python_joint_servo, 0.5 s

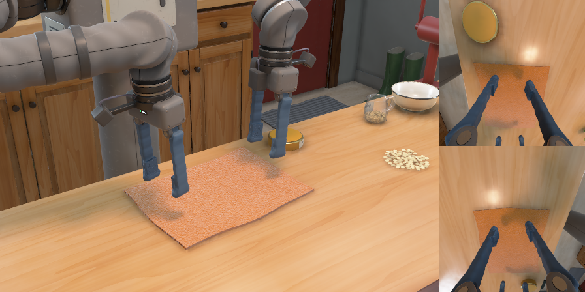R joints 79 48 -84 123 -130 107 -56, 422 -161 72, 0 8 -100, -99 -11 -1, 64. L joints 122 20 -134 117 124 -54 173, 429 74 71, -1 -7 -100, 99 -16 1, 64. Camera 1115 -589 548, -70 55 -46, 62 78 -1
right.servo_j([1.387, 0.837, -1.464, 2.148, -2.262, 1.867, -0.969])
right.gripper.move(0.064)
left.servo_j([2.129, 0.347, -2.339, 2.043, 2.160, -0.946, 3.011])
left.gripper.move(0.064)

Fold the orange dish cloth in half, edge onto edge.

right.servo_j([1.264, 0.836, -1.482, 2.121, -2.347, 1.781, -0.823])
left.servo_j([2.150, 0.159, -2.564, 2.016, 2.148, -0.608, 3.004])
